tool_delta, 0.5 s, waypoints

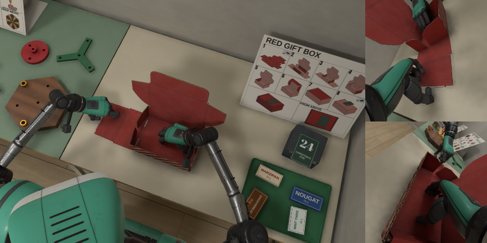R -5 1210 423, -1 100 1, -90 -1 44, 72, tips 15 2 124, 21 90 125, 4 89 125, -12 91 122, -28 91 108. L -265 1227 541, 13 99 9, -99 13 -6, 26, tips 16 -18 107, 16 -76 108, 6 -44 75, -10 -40 66, -22 -39 59. Base. Camera 1226, 2 92 40, 100 -2 0

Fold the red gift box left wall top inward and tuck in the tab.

R500498514498501500498t500503501i500500500m500501501r500500500l499501499 L500496502500500500501t501500500i500500500m500500500r500500500l500500500 B500500500
